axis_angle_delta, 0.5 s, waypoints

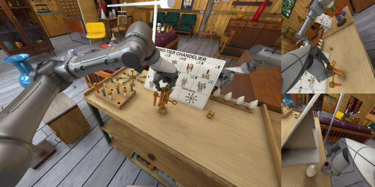R 728 -486 897, -13 23 -96, 87 50 0, 23, tips 14 23 134, 17 78 136, 6 47 80, -11 43 71. L 504 -84 1030, 14 0 -99, 0 100 0, 9, tips 16 -33 134, 17 -66 135, 7 -49 68, -11 -46 60. Base. Camera 139 1 1332, 74 3 -67, 4 -100 0

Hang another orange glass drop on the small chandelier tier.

right position: 0.0 0.0 0.0; rotation: 0.19 -0.36 0.92 0.3; gripper: 2.3; thumb: 0.0 0.0 0.0; index: 0.0 0.0 0.0; middle: 0.0 0.0 0.0; ring: 0.0 0.0 -0.1
left position: -0.1 0.0 -7.4; rotation: 0.02 -0.11 0.99 0.5; gripper: 0.0; thumb: 0.1 -1.4 -0.4; index: 0.2 1.3 -0.4; middle: 0.0 0.0 0.0; ring: 0.0 0.1 0.2
base: 0.0 0.1 0.0
